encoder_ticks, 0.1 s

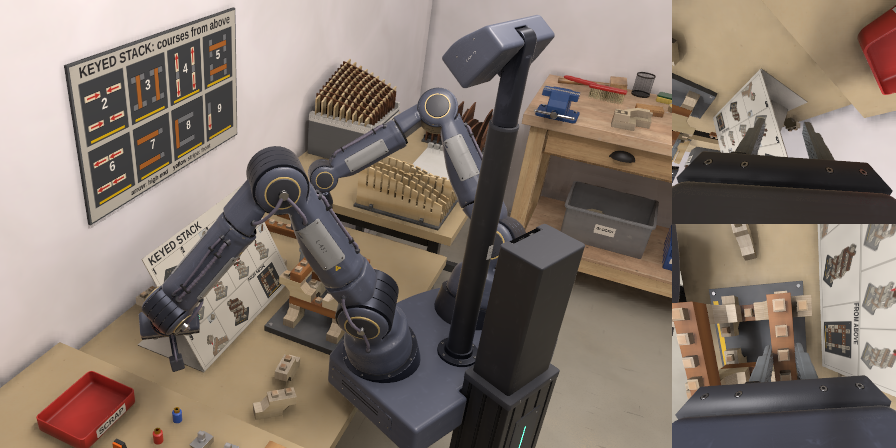R joints -14 49 26 95 -31 53 -59, 414 65 157, -9 19 -98, 90 43 0, 29. L joints 37 16 -30 109 53 54 52, 348 483 173, 58 -28 -77, 42 91 -1, 54. Torso joints 533. Base. Camera -668 946 1105, 64 -57 -52, -63 -77 6
1886,2610,2345,3129,1692,2650,1379,29,2471,2234,1702,3286,2648,2657,2636,54,533,0,0,2048

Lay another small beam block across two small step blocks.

1886,2610,2345,3129,1692,2650,1379,50,2471,2234,1702,3286,2648,2657,2636,54,533,0,0,2048
